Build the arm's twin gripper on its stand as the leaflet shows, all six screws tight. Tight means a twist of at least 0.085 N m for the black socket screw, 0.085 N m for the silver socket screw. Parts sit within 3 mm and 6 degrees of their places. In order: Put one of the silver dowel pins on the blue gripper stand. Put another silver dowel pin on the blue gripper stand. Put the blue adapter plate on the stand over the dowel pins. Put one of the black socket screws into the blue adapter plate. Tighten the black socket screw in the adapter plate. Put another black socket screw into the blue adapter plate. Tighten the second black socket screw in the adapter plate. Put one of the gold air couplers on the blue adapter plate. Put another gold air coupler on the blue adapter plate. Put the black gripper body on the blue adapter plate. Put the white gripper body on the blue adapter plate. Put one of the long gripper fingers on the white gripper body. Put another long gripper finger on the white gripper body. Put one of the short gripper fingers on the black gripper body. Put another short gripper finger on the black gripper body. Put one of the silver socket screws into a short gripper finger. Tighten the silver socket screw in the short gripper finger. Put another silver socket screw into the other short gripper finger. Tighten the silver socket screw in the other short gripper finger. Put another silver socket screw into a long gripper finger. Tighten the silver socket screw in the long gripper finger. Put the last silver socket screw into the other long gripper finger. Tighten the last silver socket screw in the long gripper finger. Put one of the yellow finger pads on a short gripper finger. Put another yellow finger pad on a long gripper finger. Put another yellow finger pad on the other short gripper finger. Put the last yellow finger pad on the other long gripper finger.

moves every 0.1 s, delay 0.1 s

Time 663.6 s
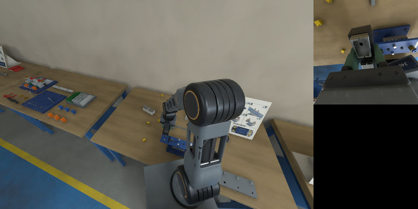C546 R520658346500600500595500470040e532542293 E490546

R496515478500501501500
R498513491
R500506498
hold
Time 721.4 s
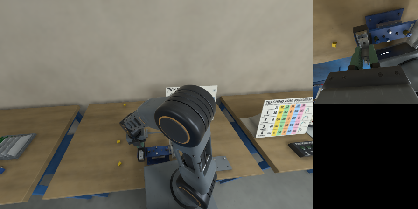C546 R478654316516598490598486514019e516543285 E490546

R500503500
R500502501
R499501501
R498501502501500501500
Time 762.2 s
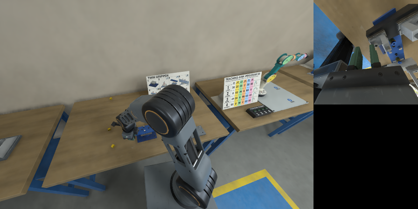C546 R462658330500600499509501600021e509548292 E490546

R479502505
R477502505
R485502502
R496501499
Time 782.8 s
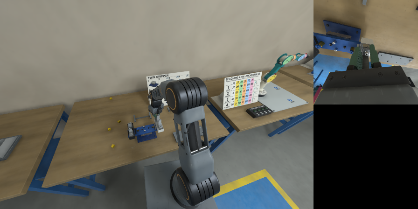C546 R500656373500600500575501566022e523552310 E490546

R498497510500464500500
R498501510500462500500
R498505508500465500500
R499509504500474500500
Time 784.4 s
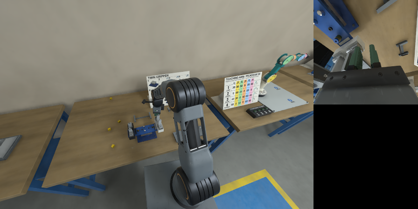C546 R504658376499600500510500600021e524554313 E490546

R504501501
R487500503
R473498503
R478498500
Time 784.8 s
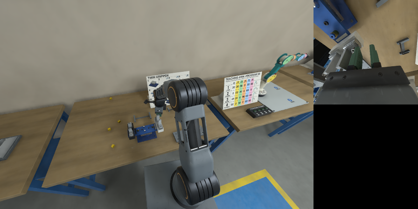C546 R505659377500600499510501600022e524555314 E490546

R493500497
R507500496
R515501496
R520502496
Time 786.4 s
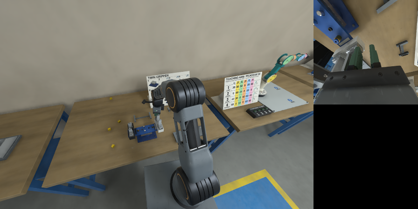C546 R504659376500600500510500600022e524555313 E490546

R504500501
R488500503
R475499503
R479500500
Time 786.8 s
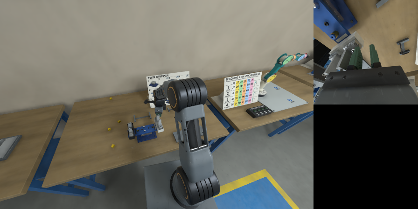C546 R505659377500600499510501600022e524555314 E490546

R492500497
R506500497
R512500496
R517500496
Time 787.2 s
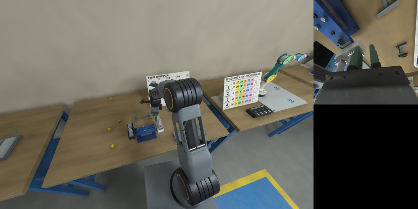C546 R500659376500600499510501600022e522555314 E490546

R517500496
R512500499
R504500501
R490498503
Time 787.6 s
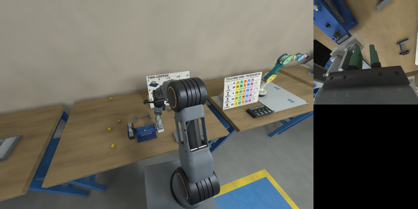C546 R505659376500600499510501600022e524554314 E490546

R479498503
R482499500
R493500497
R503500497
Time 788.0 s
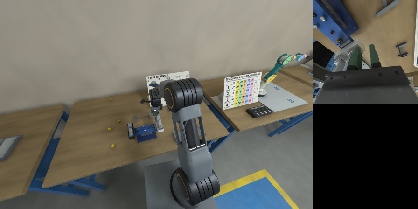C546 R500658377500600499510501600022e522556314 E490546

R508500497
R511500497
R512501496
R511501497
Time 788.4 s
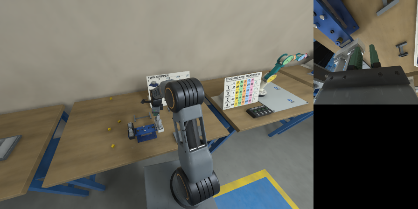C546 R501658376500600499510501600022e523555313 E490546

R511501497
R512501496
R511501496
R508501497
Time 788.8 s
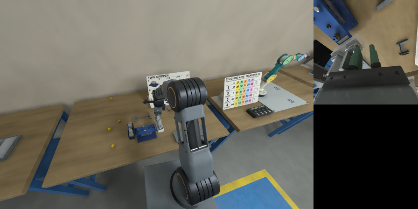C546 R505658376499600500510500599021e524554313 E490546

hold
hold
hold
R503501500
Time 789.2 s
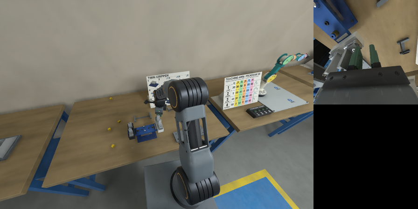C546 R506659376499600500510500599022e525554313 E490546

R502500502
R500495502500504499500
R496489502500511500500
R491490499500525500500
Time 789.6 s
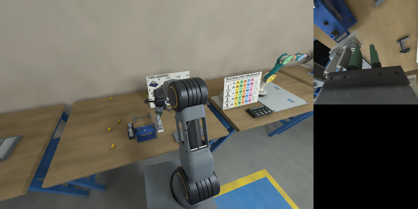C546 R506657376500600499514501599022e525554313 E490546

R487495497500538500500
R487500493500543500500
R489503489500542500500
R495507490500530500500
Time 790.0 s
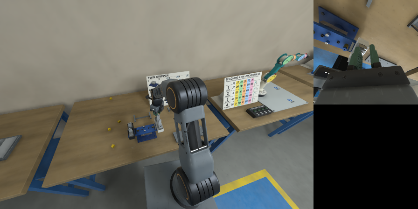C546 R502656375500600500563500578022e523553312 E490546

R498510494500516500500
R499508498499507500500
hold
R500500500
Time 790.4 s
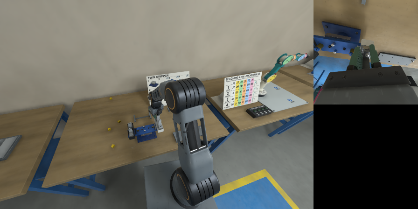C546 R500659372500600499579500562022e522553312 E490546

hold
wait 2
R501500500
R502501500500499500500
hold
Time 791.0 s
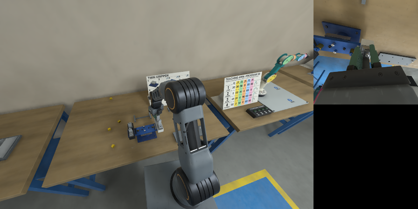C546 R501659372500600499578501562022e522554312 E490546

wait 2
R500499500500500500478
hold
R500500501
hold
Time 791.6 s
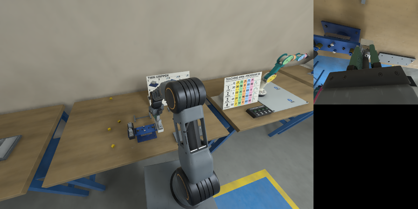C546 R501659372500600499578501563022e522553312 E490546

R500500500
hold
hold
hold
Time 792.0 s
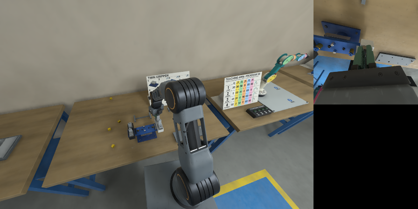C546 R501659372500600499578501563008e522554312 E490546

R501500500500506500500
R502500501500518500500
R503500501500527500500
R503500501500530500500
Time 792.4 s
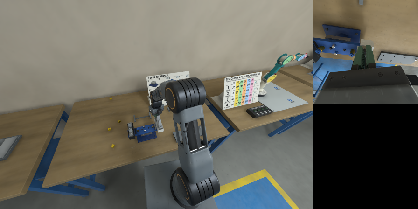C546 R501659373500600499585501553008e522554312 E490546

R504500501500530500500
R504500500500530500500
R504500500500530500500
R504500500500530499500
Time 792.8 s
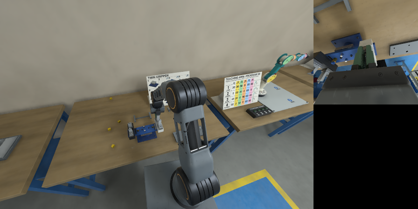C546 R502659373499600499599501513008e523553312 E490546

R503500500500523499500
R502500500500512500500
hold
hold
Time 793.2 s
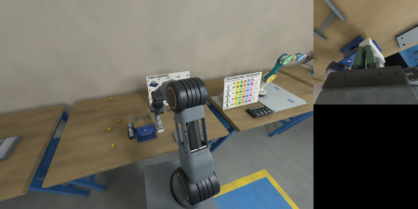C546 R503659373500600500598500482008e523553312 E490546

R500500500500501500510
R500500500500500500508
hold
hold
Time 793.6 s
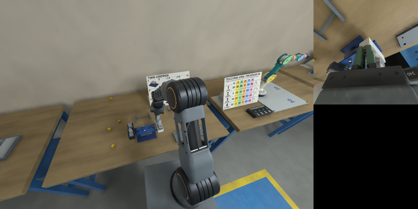C546 R503659373500600500598500481012e523553312 E490546

R500500500500498500500
R498500500500482500500
R496500500500466500500
R495500500500457500500
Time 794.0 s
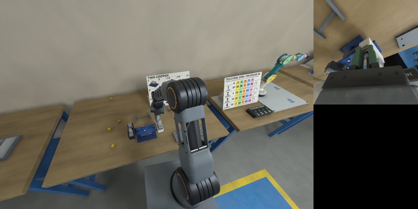C546 R503659373500600499600500491016e523553312 E490546

R496500499500455500500
R496500498500454500500
R496500497500458500500
R497500498500474500500
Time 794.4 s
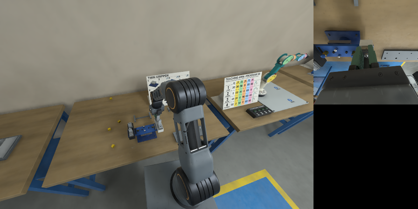C546 R501659373500600499585501552016e522554312 E490546

R499500499500490500500
hold
hold
R500500500500501500484
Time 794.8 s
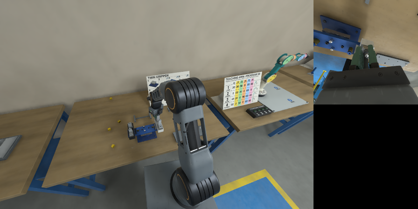C546 R501659372500600499571501571016e522553312 E490546

hold
hold
hold
hold
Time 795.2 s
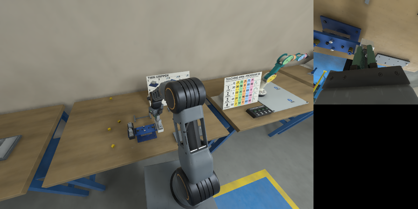C546 R501659372500600499571501570009e522553312 E490546

hold
R500500500500502500500
R501500501500513500500
R502500502500526500500
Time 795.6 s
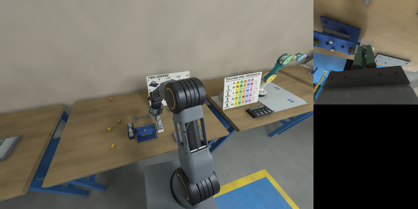C546 R501659372500600499573501568008e522553312 E490546

R503500502500533500500
R504500502500534500500
R504500501500534500500
R504500501500533500500
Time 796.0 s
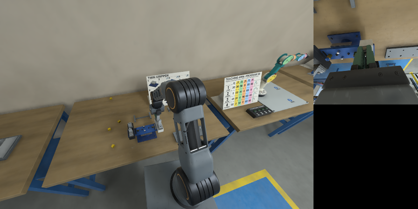C546 R502659373500600499596501529009e523554312 E490546

R504500500500533500500
R504500500500532499500
R503500500500520499500
R501500500500508500500
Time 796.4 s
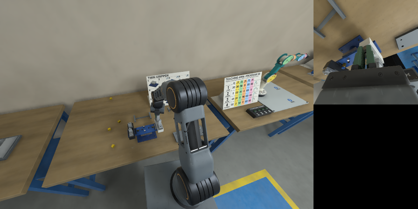C546 R503659373500600499599500484008e523553312 E490546

hold
hold
R500500500500500500510
R500500500500500500508
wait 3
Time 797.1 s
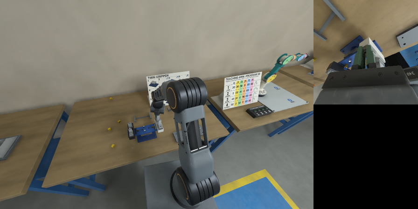C546 R503659373500600499598500481008e523553312 E490546

hold
R501498501
R503490501
R507481503501499500500
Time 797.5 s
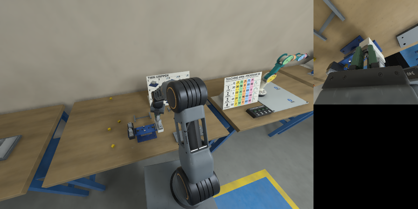C546 R504659373500600499598500481016e523553312 E490546

R521480507501498500500
R536486512500496500500
R548494515499494500500
R553500514500493500500
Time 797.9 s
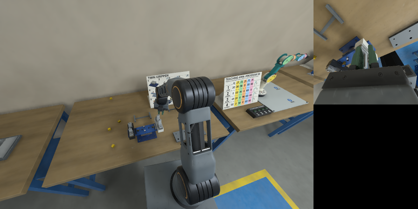C546 R512652376500600500599500484016e528551310 E490546

R556504511500492500500
R557507507500491499500
R556511502500491499500
R555513498500491500500
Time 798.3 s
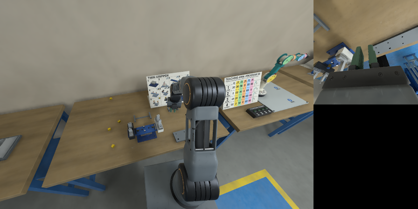C546 R535653381499600499600501495016e537552313 E490546

R555515494500490500500
R555516491501490499500
R553518487501491499500
R551519483500491499500
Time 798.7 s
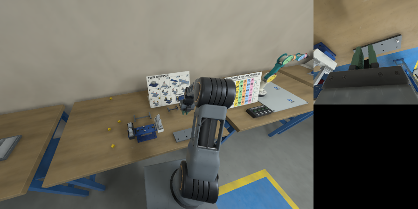C546 R558659379499600500600501509016e546554315 E490546

R549521480500491499500
R546523478500492500500
R544526476500493500500
R539529476500494499500
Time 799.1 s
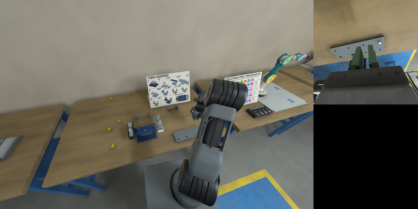C546 R578667371499600500598501522016e557557315 E490546

R527529482500495499500
R514525490
R505515496
hold
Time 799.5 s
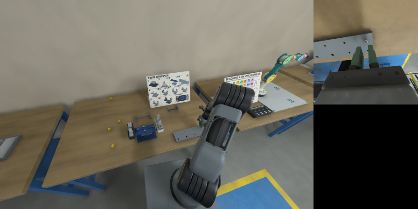C546 R590679363499600500596501529016e565562317 E490546

hold
hold
R500507500500500500508
R500514499
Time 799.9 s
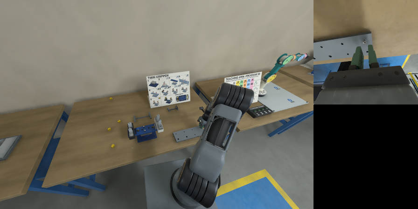C546 R591680363499600500596501529016e566563318 E490546

R500516499
R500513500
R499508500
hold
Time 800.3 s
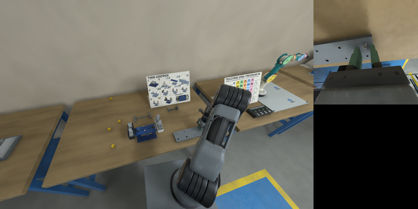C546 R591686363499600500596501529024e567566320 E490546

R500500500
hold
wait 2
R500500500500500500476
hold
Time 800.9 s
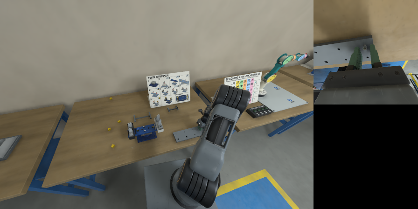C546 R591687363499600500596501529024e567567321 E490546

hold
hold
hold
hold
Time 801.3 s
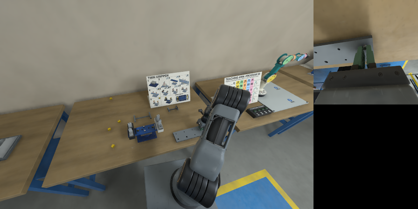C546 R591687363499600500596501529008e567567321 E490546

R500494500
R500483500
R495473499500499500500
R486467497500498500500
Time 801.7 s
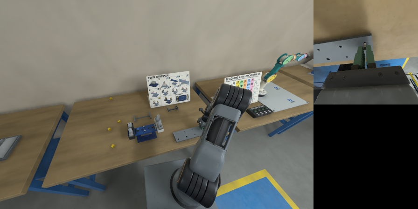C546 R591682363499600500596501529008e566565319 E490546

R474466495500496500500
R463467493499495500500
R455470492499494500500
R452473492500493500500
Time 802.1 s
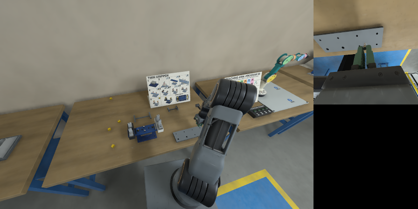C546 R578668360500600500594500534008e558555311 E490546

R451476491500493501500
R450477491500492501500
R450479491499492501500
R448480491499492501500
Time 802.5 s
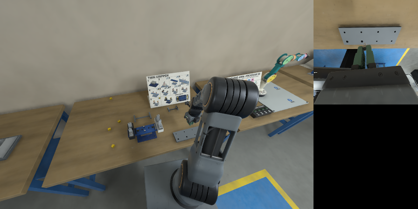C546 R558658357500600500589500545008e546546301 E490546

R448482490500492501500
R447484490500492501500
R446486490500493501500
R445488491500493500500
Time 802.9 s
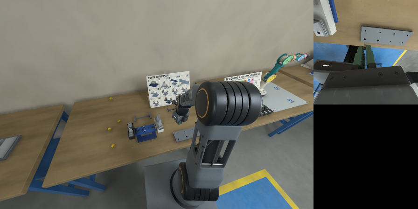C546 R536650352500600500584500555008e538542292 E490546

R448493491500494500500
R450499491499495501500
R461506493499496501500
R476513497
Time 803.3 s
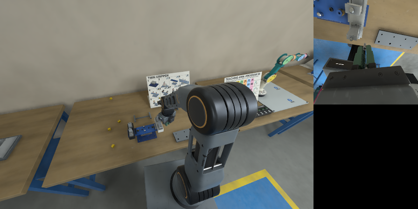C546 R515648349501600500579500561008e533541288 E490546

R489514499500499501500
R496508500
hold
hold
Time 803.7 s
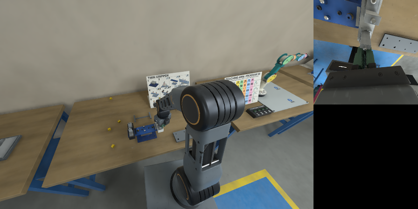C546 R511652348500600499578500563008e530542291 E490546

hold
R499503499
R498506498501501500500
R498507499
R500508500
